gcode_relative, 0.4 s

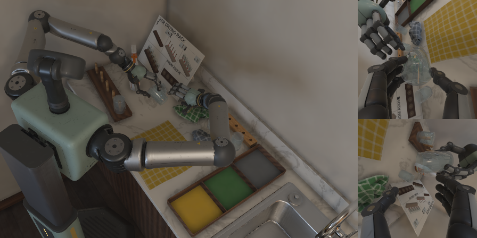R 588 -146 1127, 13 85 -52, -26 53 81, 80, tips 0 -50 145, 23 47 147, 0 48 147, -23 48 147. L 538 -33 1136, 24 -69 -68, -62 43 -66, 53, tips 0 34 145, 23 -29 146, 0 -36 146, -23 -27 147. Base. Camera -400 -730 2320, 56 32 -76, 57 -82 8

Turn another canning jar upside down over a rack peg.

T1 G91 G1 X10.1 Y16.9 Z-5.1 A-10.6 B-1.3 C1.1 S80.2
T2 G91 G1 X-5.4 Y20.9 Z-0.1 A13.9 B3.4 C4.2 S37.6
